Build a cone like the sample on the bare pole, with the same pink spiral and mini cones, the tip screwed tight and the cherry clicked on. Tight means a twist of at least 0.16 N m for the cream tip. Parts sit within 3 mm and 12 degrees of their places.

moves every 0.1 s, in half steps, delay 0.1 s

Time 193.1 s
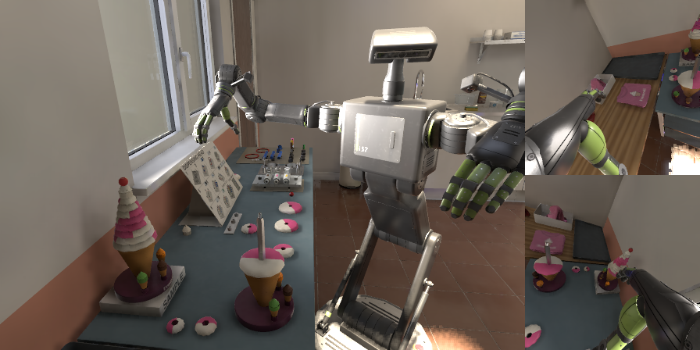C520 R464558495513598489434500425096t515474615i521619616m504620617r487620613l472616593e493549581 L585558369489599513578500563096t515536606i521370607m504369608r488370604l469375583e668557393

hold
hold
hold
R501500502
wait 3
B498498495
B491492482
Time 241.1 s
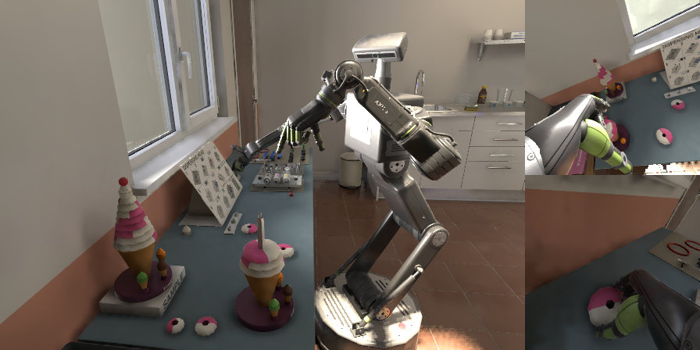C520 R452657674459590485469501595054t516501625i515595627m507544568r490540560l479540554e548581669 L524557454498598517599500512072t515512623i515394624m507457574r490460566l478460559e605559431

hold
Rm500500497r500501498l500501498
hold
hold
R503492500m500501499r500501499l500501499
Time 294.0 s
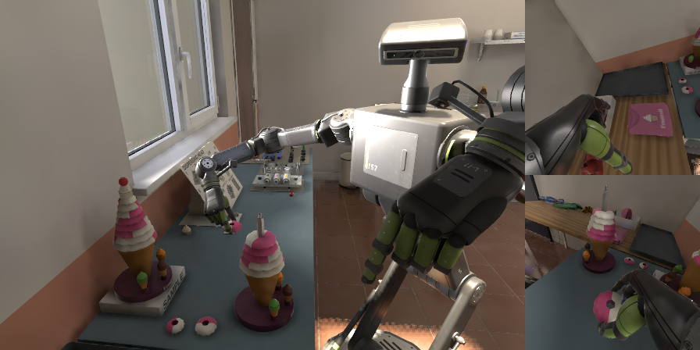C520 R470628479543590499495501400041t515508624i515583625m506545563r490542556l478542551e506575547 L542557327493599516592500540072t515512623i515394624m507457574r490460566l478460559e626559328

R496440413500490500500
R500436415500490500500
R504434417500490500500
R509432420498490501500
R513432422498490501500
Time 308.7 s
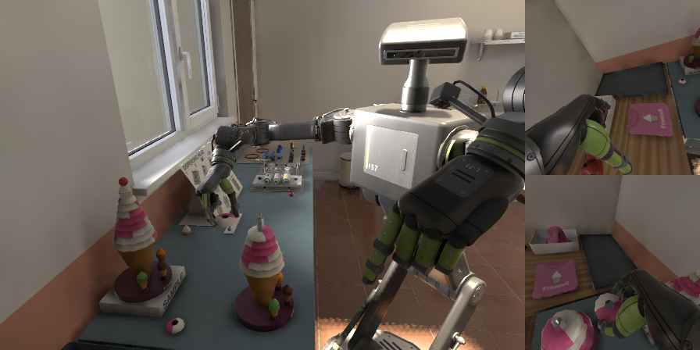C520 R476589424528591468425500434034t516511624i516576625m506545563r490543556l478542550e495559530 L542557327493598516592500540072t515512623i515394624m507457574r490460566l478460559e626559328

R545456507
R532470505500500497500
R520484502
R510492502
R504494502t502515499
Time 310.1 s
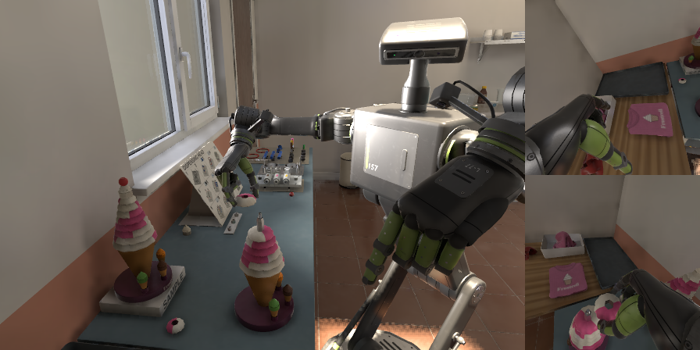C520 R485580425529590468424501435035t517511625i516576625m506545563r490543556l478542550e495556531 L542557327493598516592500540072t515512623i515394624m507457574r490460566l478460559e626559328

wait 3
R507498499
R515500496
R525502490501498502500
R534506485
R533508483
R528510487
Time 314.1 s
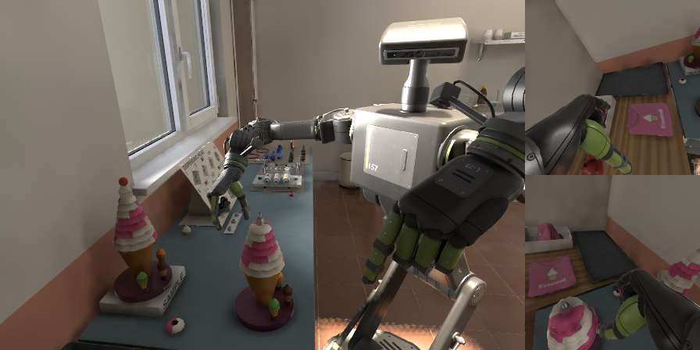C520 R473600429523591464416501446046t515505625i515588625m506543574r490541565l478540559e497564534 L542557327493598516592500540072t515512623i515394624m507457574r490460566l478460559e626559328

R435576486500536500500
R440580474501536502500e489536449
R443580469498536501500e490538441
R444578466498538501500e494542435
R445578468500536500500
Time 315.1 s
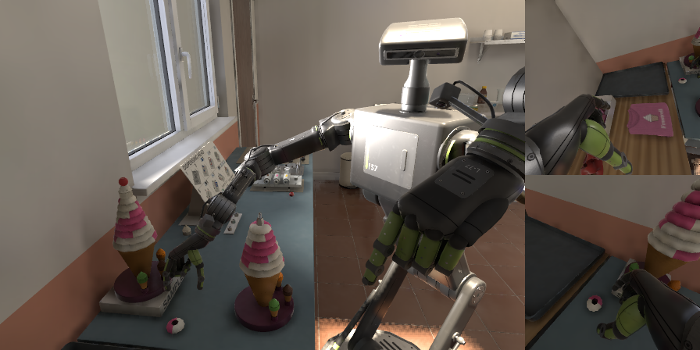C520 R443639416500590457400501501046t515505625i515588625m506543574r490541566l478540559e496583507 L542557327493598516592500540072t515512623i515394624m507457574r490460566l478460559e626559328

R497508497498502501500
R502502499500502500500
hold
R500498503
hold
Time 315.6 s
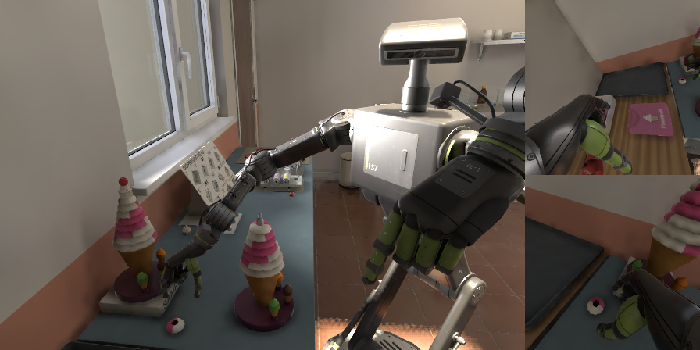C520 R442642414499590457400501504046t515505625i515588625m506543574r490541566l478540559e496585504 L542557327493598516592500540072t515512623i515394624m507457574r490460566l478460559e626559328

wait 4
R500502497t500504500i500496500
R496506493
R493514482t500504500
R490522475i500496500
R487532472t500507500i500491500m500500498r500500498l501500499
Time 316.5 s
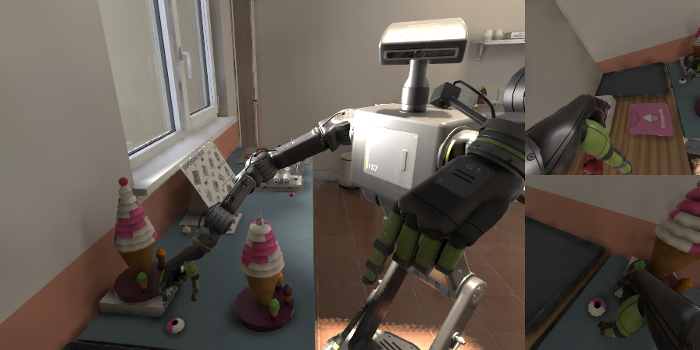C520 R440645411499590457400501503040t515509625i515584625m506543574r490541566l478540559e497586498 L542557327493598516592500540072t515512623i515394624m507457574r490460566l478460559e626559328

R488538473t500501500i500498500m500500501r500499500l501499500
R493538482t500499500i500503500m500500501e513510459
R496534493r500500501e510508471
R498526501e508508481
R500520503
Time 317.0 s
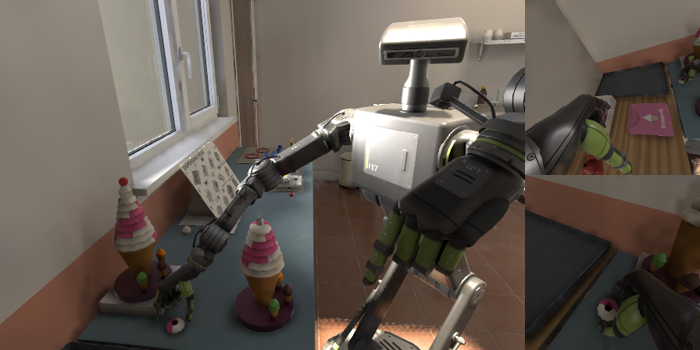C520 R438654406499591458400501503038t515510625i515583625m506543574r490540566l479539559e500589490 L542557327493598516592500540072t515512623i515394624m507457574r490460566l478460559e626559328

R500514503
R503512503
hold
R501500502
hold
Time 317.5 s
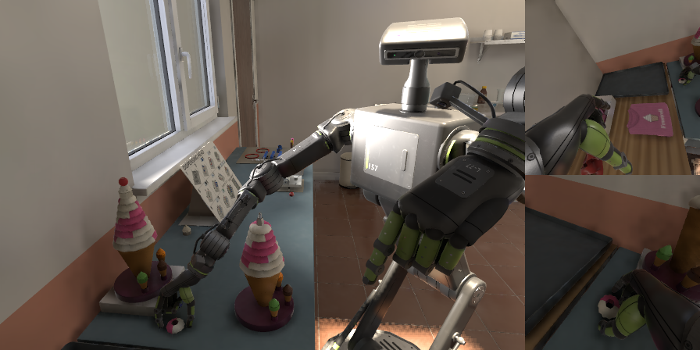C520 R438658406499590457400500503039t515510625i515583625m506544574r490540566l479539559e501590488 L542557327493598516592500540072t515512623i515394624m507457574r490460566l478460559e626559328

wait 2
Rt500506500i500495500
hold
Ri500495500
R501498504t499504500i500495500
Ri500495500
Rt499504500i500495500
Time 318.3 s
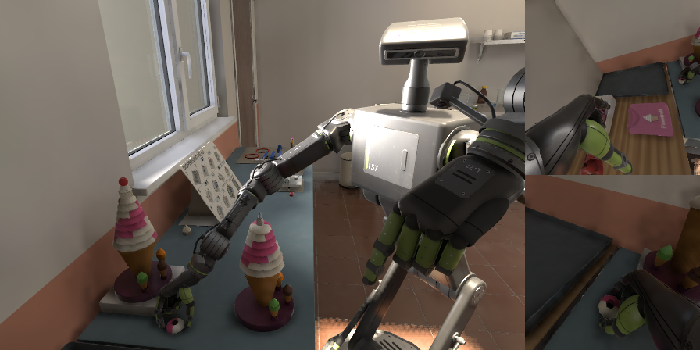C520 R438658405499590457400501503030t516515625i515577625m506544574r490540566l479539559e501590488 L542557327493598516592500540072t515512623i515394624m507457574r490460566l478460559e626559328

Ri500495500
Rt500505500i500495500
Rt500503499i500497499
Rt500509498i501492498m500500498r500500498l500501498
Rt500514497i501487497m500500497r500500497
Rt500515498i501487498m500500497r500500497l501500497
Ri501486498m500500497r500500497l501500498
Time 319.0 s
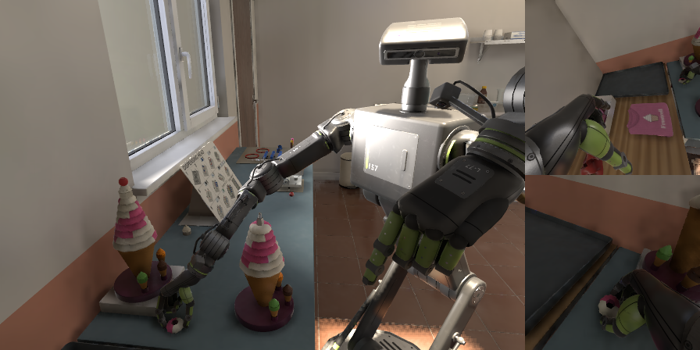C520 R438658406499591458400501503026t515518624i515573625m506544572r490540564l479540557e501590488 L542557327493598516592500540072t515512623i515394624m507457574r490460566l478460559e626559328

Rm500500497r500500497l501500498
Rm500500497r500500497l500500498
Rt500510498i501490498m500500497r500500497l500500498
Rt501506499i501494499m500500497l500500498
Rm500500497r500501498l500501498
Rm500501498
R501496502t500509499i501492499m500501498l500501499
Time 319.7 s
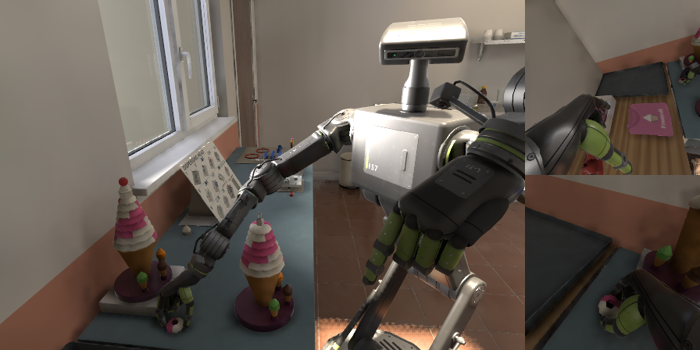C520 R438658406499591458400500503026t515518624i515573625m506544566r490541558l479540553e501590488 L542557327493598516592500540072t515512623i515394624m507457574r490460566l478460559e626559328

R501488502t500511498i501490498m500501498r499501499l500501499
R501472502t500512498i501489498
R503454503t501513498i501487498r500501499l500501499
R504438502499500498500t501514498i501486497r500501499
R504422502
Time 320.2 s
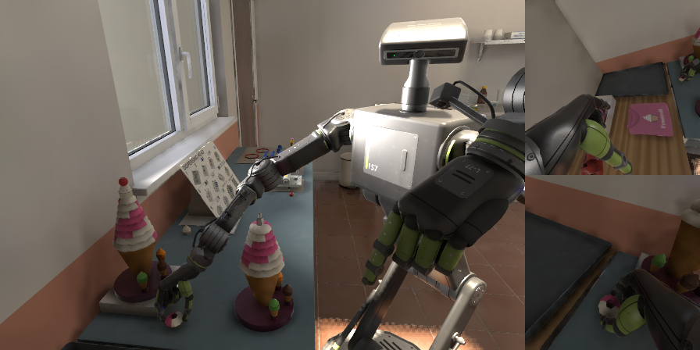C520 R438649406499590457400501504026t515518624i515573625m506545563r490542557l478542551e499587491 L542557327493598516592500540072t515512623i515394624m507457574r490460566l478460559e626559328

R507408499500502500500t501510499i501490498m500500499r500501499e480460516
R509400498500504500500t501509499i501492499e480456511
R511402494500504500500t501510498i501491498e485458504
R512412490500504500500t501512498i501489498e488462495
R517424486500504500500t501514498i502488498
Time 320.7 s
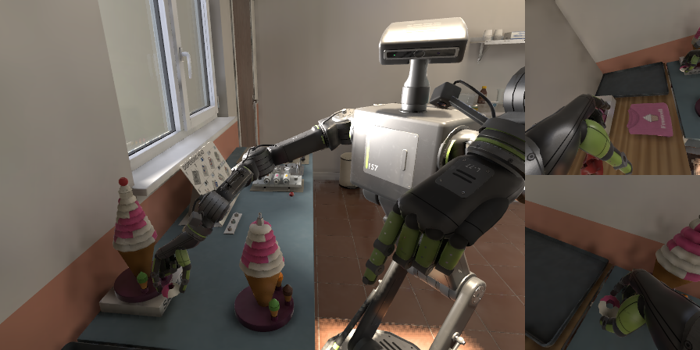C520 R440626404497590457400500507026t515518624i515573625m506545562r490543556l478542551e495579495 L542557327493598516592500540072t515512623i515394624m507457574r490460566l478460559e626558328

R528436480499504498500t501512498i502489498
R539442476499504498500t501507499i501493499
R550442472502504499500t500506499i500494499m500500501r500500501
R552444473502504499500m500500502l500499501
R545450479500504500500t501508499i501492499
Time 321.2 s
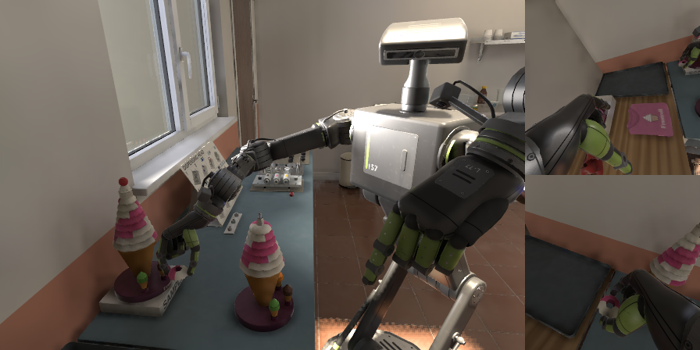C520 R450608396496590457401501512027t515518624i515574625m506545563r490543557l478542551e493571489 L542557327493598516592500540072t515512623i515394624m507457574r490460566l478460559e626559328

R533460486t501510499i501491499
R521472494t501511499i501489498m500500499r499500499l501501499e498480488
R512484498t501509499i501491498e499488493
Rt501506499i501493499e501498494
Ri501494499m500500501r500500501l500500501
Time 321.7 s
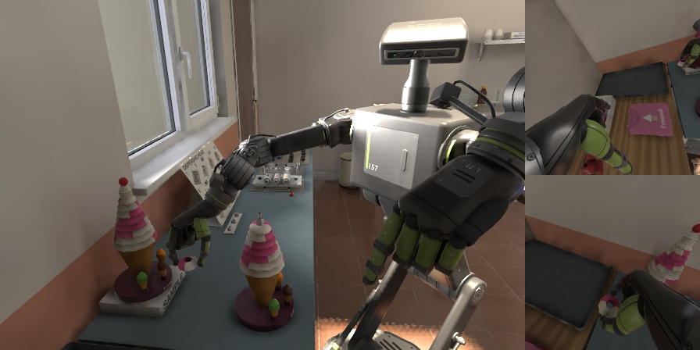C520 R455602394495590457401501513026t515518624i515573625m506545563r490543556l478542551e493567487 L542557327493598516592500540072t515512623i515394624m507457574r490460566l478460559e626559328

Rt500506499l500499501
Rt500508499i500492499
Rt500511498i501490498 B499501498
Rt500512498i501489498m500500499r500500499l500501499 B494504488
Rt501513498i502487498 B487508472
Rt501514498i502486497 B480513456
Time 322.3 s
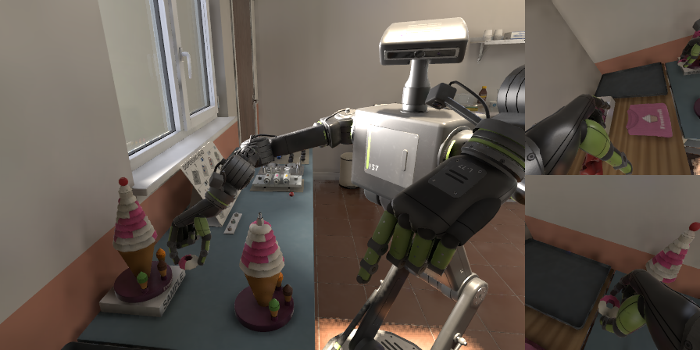C520 R455602397495590457401501515026t515518624i515573625m506545564r490543557l478542551e495568489 L540558328494598516593500537072t515512623i515394624m507457574r490460566l478460559e626559328

Rt501513498i501488497m500500499r500501499 B474518444
Rt501508499i501492498 B470521436
Rt501506499i500494499 B469522433
Rt501508499i501493499m500500501r500499501l501499501 B469521433
Rt501509499i501491499 B472520438
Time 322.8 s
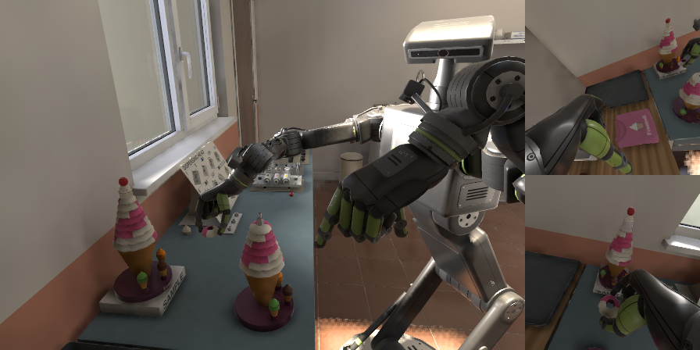C520 R465602433483590460408501540027t516518624i515574625m506545563r490543556l478542551e527568513 L530557345498598517599500513072t515512623i515394624m507457574r490460566l478460559e611559323

Rt501511498i501489498l501500500 B476517448
Rt501512498i501488498m500500499r500501499 B482512461
Rt501514498i501486497 B489507476
hold
hold
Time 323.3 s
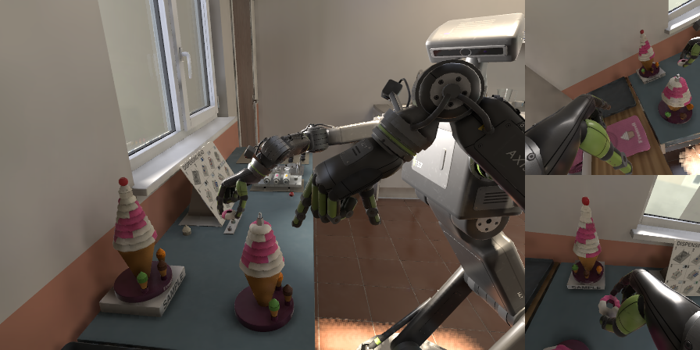C520 R473602450479590463414501551026t516519624i515573625m506545563r490543556l478542551e544568521 L526557354500598517600500500072t515512623i515394624m507457574r490460566l478460559e603559322

hold
Rt500508499i501491499
Rt500506499i501494499m500500501
Rr500499501l500500501
Rt500506499m500500502
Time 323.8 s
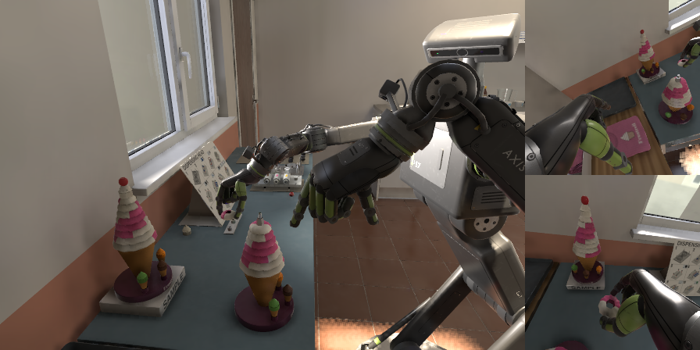C520 R473602450479590463414501551027t515518624i515574625m506545563r490543556l478542551e544568521 L526557354500598517600500500072t515512623i515394624m507457574r490460566l478460559e604559322

Rt500507499i501492499
Rt500509499i501491499
Rt500511498i501490498m500500499r500501499l500500499
Rt500512498i501489498
R509494498t501513498i502487498
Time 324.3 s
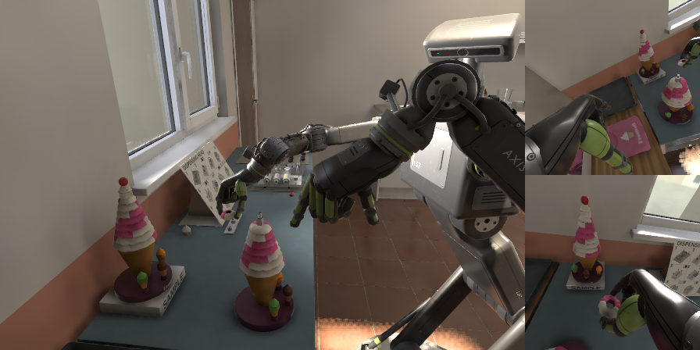C520 R472602450479590463414501551026t515518624i515573625m506545564r490543556l478542551e544568521 L526557354500598517600500500072t515512623i515394624m507457574r490460566l478460559e603559322

R516488492t501514498i502486497m500500499
R527478483t501512498i501488497
R540468473500502500500t501508499i501493499
R553454467500504500500t501506499i501495499
R563444464500504500500t501508499i501493499m500500501l501500501
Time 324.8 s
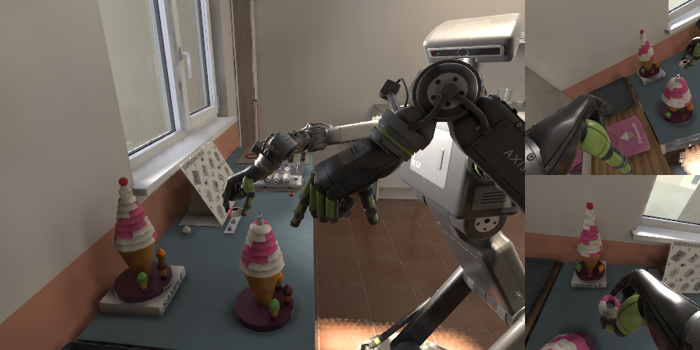C520 R479597445478590463415501552026t515518624i515573625m506545563r490543556l478542551e544566519 L526557354500598517600500500072t515512623i515394624m507457574r490460566l478460559e603559322

R567438458500504500500t501509499i501491499l501500500
R564440452502506499500t501511499i501489498e492464455
R554452453t501512498i501487497m500500499
R541464459t501513498i501486497
R527476473499502498500t501512498i501488498
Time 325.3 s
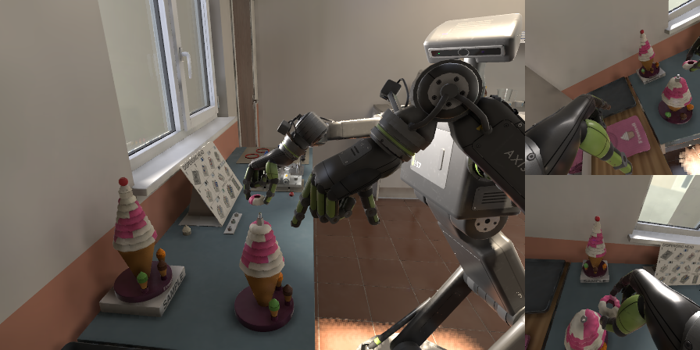C520 R496581431477590464417500555026t515518624i515573625m506545563r490543556l478542551e541558507 L526557354500598517600500500072t515512623i515394624m507457574r490460566l478460559e603559322

R516486485t501514498i501487498e499478483
R508494494t501509499i501491499e499478493
R504496499t501506499i501494499e499482496
Rm500500501r500499501l500500501
Rt500506499m500500502
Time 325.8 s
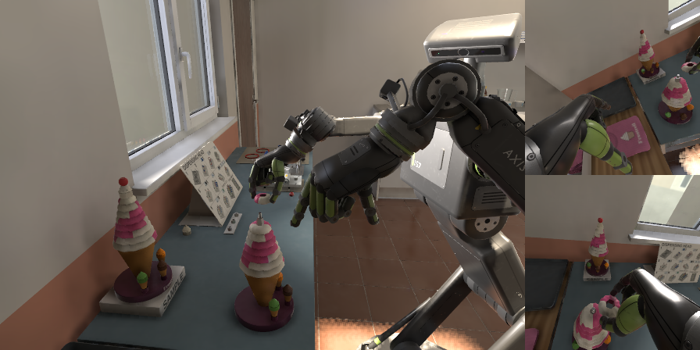C520 R498580428477590464417501556027t516518624i515573625m506545563r490543556l478542551e541554505 L526557354500598517600500500072t515512623i515394624m507457574r490460566l478460559e603559322

R503498503
Rt500508499i501493499
Rt501510499i501491499
Rt501511498i501490498m500500499r499501499l500500499
Rt501513498i501488497
Rt500507499i500492498m500500498
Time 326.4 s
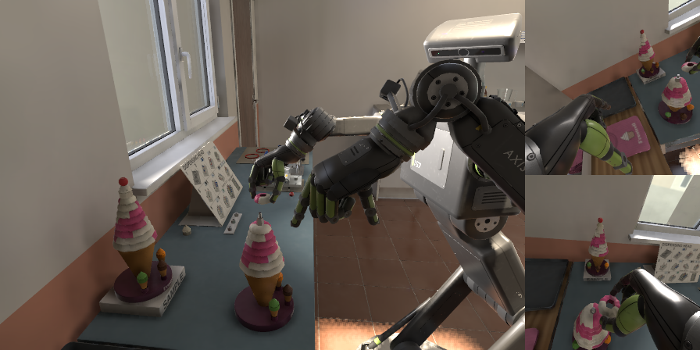C520 R498580428477590464417501556026t515518624i515573626m506545564r490543557l478542552e541554505 L526557354500598517600500500072t515512623i515394624m507457574r490460566l478460559e603559322

Rt500506499i500494499m500500499l501500500
Rt501507499i501492499m500500501
Rt500510499i501491499m500500501
Ri501490498
Rt501513498i502488498m500500499
R500498497t501511498i502489498
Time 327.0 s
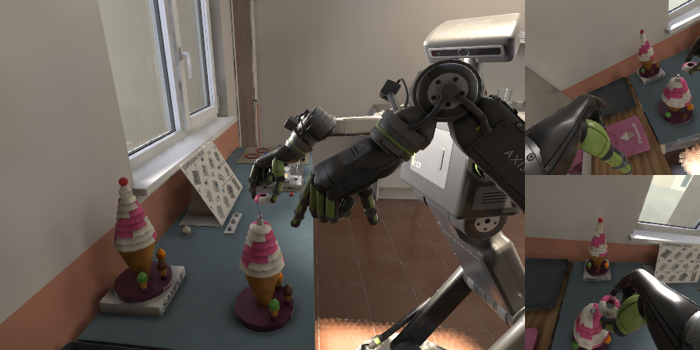C520 R498580428477590464417501556026t515518624i515573625m506545564r490543556l478542551e541554505 L526557354500598517600500500072t515512623i515394624m507457574r490460566l478460559e603559322

R500500490501502502500t501506499i501494499
R496502480m500500501
R493502472503504503500t500508499i500493499
R494504474t501510499i501491499
R496508480500502503500t501511498i501490498m500500499
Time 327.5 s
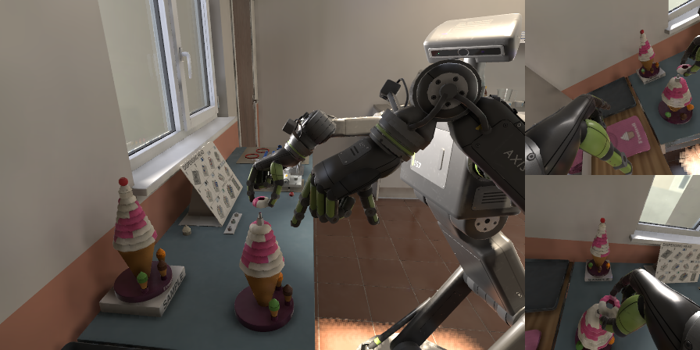C520 R496581424475590465418499558027t515518624i515573625m506545564r490543556l478542551e542553500 L526557354500598517600500500072t515512623i515394624m507457574r490460566l478460559e603559322

R498514491t501512498i501488497
R500516500t500507499i500492498r500500499
R501518502i500493499r500499500
R501518502t500508499i501492499
R503518500t501510499i502490499r500501500
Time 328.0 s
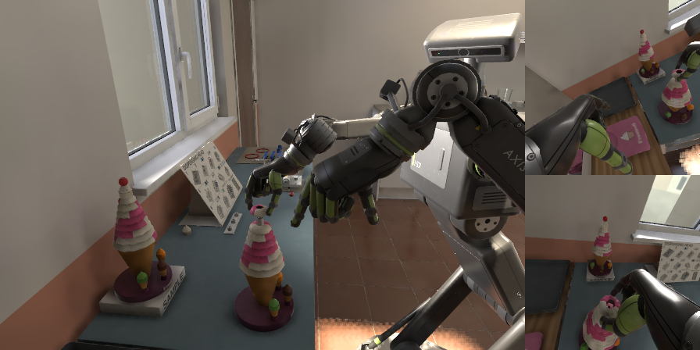C520 R495585421474590466419498558026t515518624i515573625m506545563r490543556l478542551e542556497 L526557354500598517600500500072t515512623i515394624m507457574r490460566l478460559e603559322

R503518503t501511498i502488498r500501499
R503518503t501513498i502487497
R503516503t501508499i501492499
R503512503t500507499i500494499
R503508503t500509499i500492499
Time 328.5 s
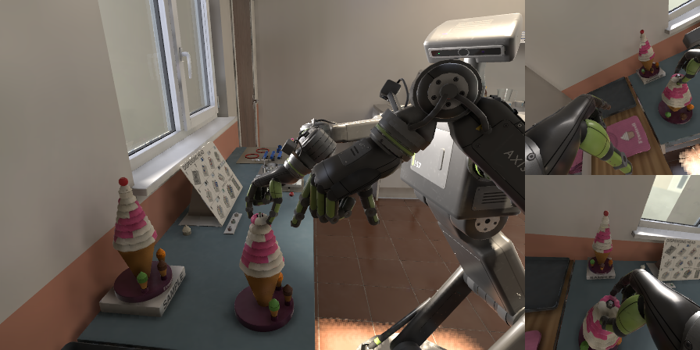C520 R495590420474590466419499558026t515518624i516573625m506545563r490543556l478542551e542559497 L526557354500598517600500500072t515512623i515394624m507457574r490460566l478460559e603559322

R503504503t501510499i501490498
Rt500508499i501492499
Rt500510498i501490498
Rt500512498i501489498
Rt500513498i501487497
Rt500514498i501486497
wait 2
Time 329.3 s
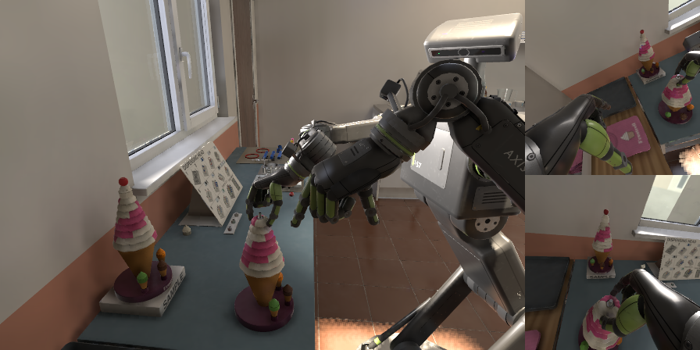C520 R495592421474590466419498558026t516518624i515573625m506545563r490543556l478542551e542560497 L526557354500598517600500500072t515512623i515394624m507457574r490460566l478460559e603559322

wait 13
Rt499515497i502486497
hold
hold
hold
Rt499510498i501490498
R503498503t500503500i501497500
Rt500499500i500501500
Rt500497500i500503500
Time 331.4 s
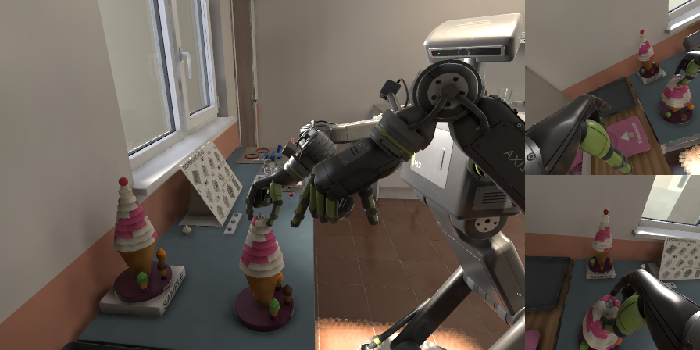C520 R495591421474590466419499558028t516517624i515574625m506545563r490543556l478542551e542560497 L526557354500598517600500500072t515512623i515394624m507457574r490460566l478460559e603559322

R501498502t500495500i500506500m500500501r500500501
Rt500493500i500509500m500499505r500500503l500498504
Rt500495500i500507500m500500506r500498506l500499503
Rt500498500i500503500m500500506r500496505l500499506 Li501500500m499500503
Rm500500506r500498505l501499504 Li504500500m499496520
Rm500499505r500499503l501499504 Li506500500m498475542
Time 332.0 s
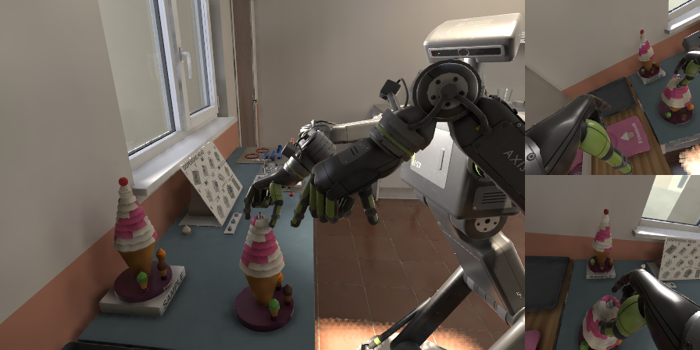C520 R495592420474590466419499558039t516510624i515583625m506544569r490541561l478540555e542560497 L526557354500598517600500500072t515512623i516394624m506457575r490460566l478460559e603559322

Rr500500502l500500502 Li507500500m499451544
Rr500500502 Lm500444528
Rl500500501 Lm502467508
Lm502482500
hold
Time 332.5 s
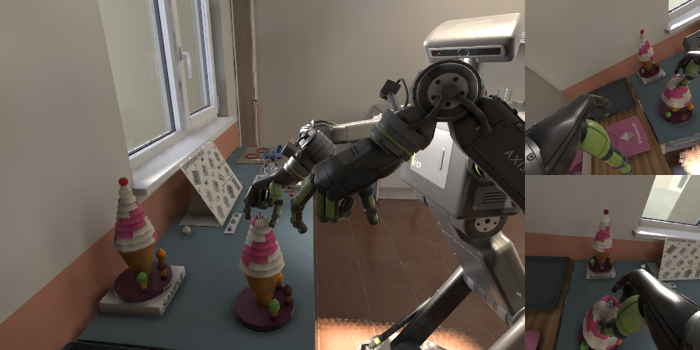C520 R495592420474590466419498558038t516510624i515583625m506543574r490540566l478539559e542560497 L526557354500598517600500500096t515512623i524395624m505401626r490460566l478460559e603559322

R503496503
R505490506
R506482511e498484504
R511470520
R515458531
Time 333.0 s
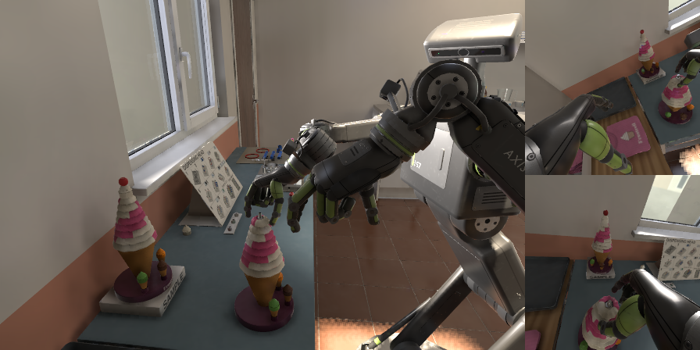C520 R496590421474590466419498558038t516510624i515583625m506543574r490540566l478539560e542558498 L526557354500598517600500500096t515512623i524395624m507394625r490460566l478460559e603559322

R518448550502494499500
R519444567505486496500
R519446580505482496500
R517454590507478496500e509478590
R515462597507476496500e517482597
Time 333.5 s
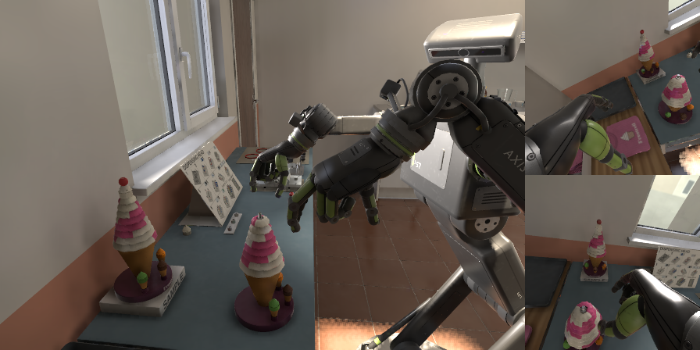C520 R501576438479592466413499549038t516510624i515583625m506543574r490540566l478539560e542552518 L526557354500598517600500500096t515512623i524395624m507394625r490460566l478460559e603558322

R513468598507476496500e526488601
R513474601507476496500
R510474600507476496500
R510482600507476496500
R510486603507478496500
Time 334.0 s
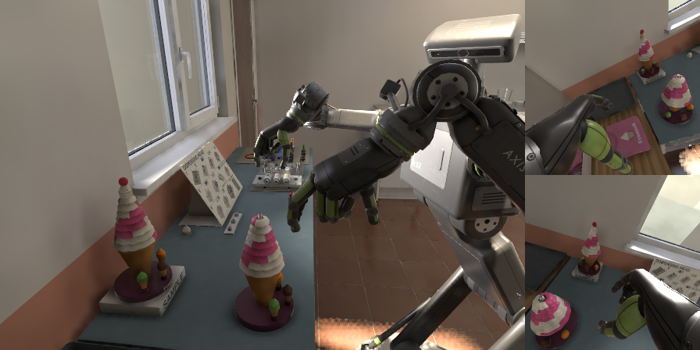C520 R504569463489594469405499530038t516510624i515583625m506543574r490540566l478539560e549550541 L526557354500598517600500500096t515512623i524395624m507394625r490460566l478460559e603559322

R510486603507478499500
R508486602507476499500e563502580
R508486602509476498500
R510484603507476499500
R511486602507476499500
